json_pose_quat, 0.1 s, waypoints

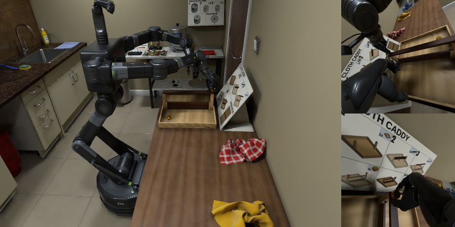R 635 57 162, 0 0 -100, 89 -45 0, 14, tips 13 26 125, 16 66 126, 7 45 69, -10 41 62, -22 40 56. L 499 215 189, 0 0 -100, -54 84 0, 69, tips 15 -5 125, 24 -89 125, 6 -89 125, -10 -41 66, -22 -39 60. Base. Camera 540 -1289 833, -11 84 -54, 99 11 -4
{"right": {"position": [0.635, 0.057, 0.162], "rotation": [0.001, -0.853, -0.522, 0.001], "gripper": 0.014, "thumb": [0.013, 0.026, 0.125], "index": [0.016, 0.066, 0.126], "middle": [0.007, 0.045, 0.069], "ring": [-0.010, 0.041, 0.062], "little": [-0.022, 0.040, 0.056]}, "left": {"position": [0.499, 0.215, 0.189], "rotation": [0.002, 0.283, -0.959, 0.001], "gripper": 0.069, "thumb": [0.015, -0.005, 0.125], "index": [0.024, -0.089, 0.125], "middle": [0.006, -0.089, 0.125], "ring": [-0.010, -0.041, 0.066], "little": [-0.022, -0.039, 0.060]}, "base": [0.000, 0.000, 0.000]}

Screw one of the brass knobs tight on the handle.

{"right": {"rotation": [0.002, -0.850, -0.526, 0.000], "gripper": 0.020, "thumb": [0.014, 0.022, 0.125], "index": [0.014, 0.071, 0.126], "middle": [0.007, 0.045, 0.068]}, "left": {"position": [0.499, 0.215, 0.190], "ring": [-0.010, -0.041, 0.065], "little": [-0.021, -0.040, 0.059]}}
